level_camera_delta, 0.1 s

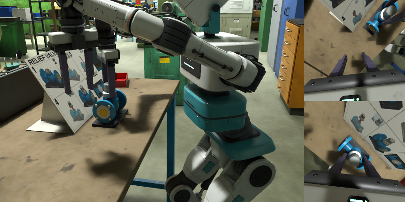R -168 348 1056, 0 100 0, -40 0 92, 64. L -222 261 830, 0 100 0, 82 0 58, 60. Base. Camera 463, -1 35 94, 100 2 0

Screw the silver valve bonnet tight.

R500500500500483500460 L500500500500500500500 B500500500
